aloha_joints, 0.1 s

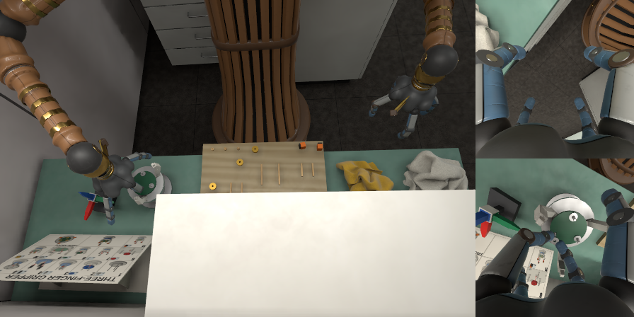R joints 69 80 -108 106 75 -76 -27, 604 -416 150, 0 -1 -100, 40 92 -1, 12, tips 0 -15 179, 116 0 177, 0 16 179, -129 0 171. L joints -59 -55 67 130 50 -97 104, 340 499 109, 0 0 -100, -1 -100 0, 150, tips 0 85 179, 85 0 179, 0 -84 179, -84 0 179. Torso joints 498. Base. Camera 861 50 1125, -33 -10 -94, -1 99 -10
[-1.032, -0.964, 1.172, 2.272, 0.867, -1.693, 1.807, 0.77, 0.000, 0.085, 0.179, 0.085, 0.000, 0.179, 0.000, -0.084, 0.179, -0.084, 0.000, 0.179, 1.213, 1.402, -1.890, 1.848, 1.307, -1.319, -0.466, 0.06, 0.000, -0.015, 0.179, 0.116, 0.000, 0.177, 0.000, 0.016, 0.179, -0.129, 0.000, 0.171, 0.498, 0.000, 0.000, 0.000]

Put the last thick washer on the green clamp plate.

[-1.032, -0.964, 1.172, 2.273, 0.867, -1.693, 1.807, 0.77, 0.000, 0.085, 0.179, 0.084, 0.000, 0.179, 0.000, -0.085, 0.179, -0.085, 0.000, 0.179, 1.223, 1.397, -1.890, 1.852, 1.304, -1.309, -0.472, 0.00, 0.000, -0.007, 0.174, 0.116, 0.000, 0.177, 0.000, 0.004, 0.173, -0.130, 0.000, 0.171, 0.498, 0.000, 0.000, 0.000]
